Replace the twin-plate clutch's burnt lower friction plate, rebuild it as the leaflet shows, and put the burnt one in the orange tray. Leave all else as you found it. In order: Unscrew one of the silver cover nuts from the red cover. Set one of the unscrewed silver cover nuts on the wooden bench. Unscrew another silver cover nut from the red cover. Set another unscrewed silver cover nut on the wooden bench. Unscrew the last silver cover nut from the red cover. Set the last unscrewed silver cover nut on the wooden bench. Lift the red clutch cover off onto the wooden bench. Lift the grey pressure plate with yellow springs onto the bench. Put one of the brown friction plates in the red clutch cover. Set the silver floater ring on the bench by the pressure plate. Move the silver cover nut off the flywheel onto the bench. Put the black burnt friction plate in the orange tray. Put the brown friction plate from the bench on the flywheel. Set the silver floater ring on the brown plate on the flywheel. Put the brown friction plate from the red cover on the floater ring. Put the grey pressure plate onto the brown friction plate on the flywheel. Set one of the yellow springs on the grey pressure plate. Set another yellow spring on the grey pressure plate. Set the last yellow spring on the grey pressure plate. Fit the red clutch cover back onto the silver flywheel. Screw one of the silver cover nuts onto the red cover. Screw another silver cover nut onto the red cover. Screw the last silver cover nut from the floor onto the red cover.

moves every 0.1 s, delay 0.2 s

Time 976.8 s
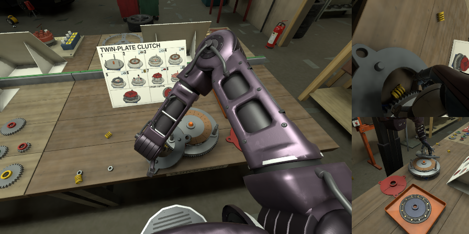C551 R486627316558578524426538555061t523523604i518596601m503597604r489595600l468604571e520538321 E487552

hold
hold
R501502500
R502504500
R502506500
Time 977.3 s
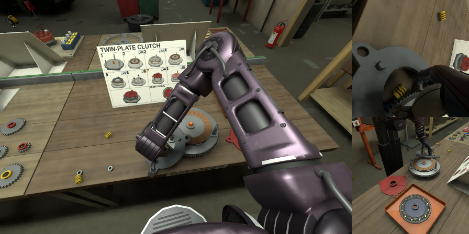C551 R486628316558578525426538555061t523523604i518596601m503597604r489595600l468604571e520540322 E487552

R502506500
R502506501
R502505501
R501505500
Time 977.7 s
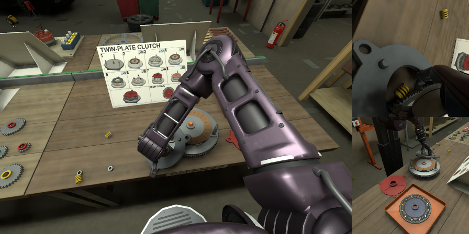C551 R488631317558578525426538555061t523523604i518596601m503597604r489595600l468604571e521542322 E487552

R501504500
R501503500
R501502500
R500501499e498498500
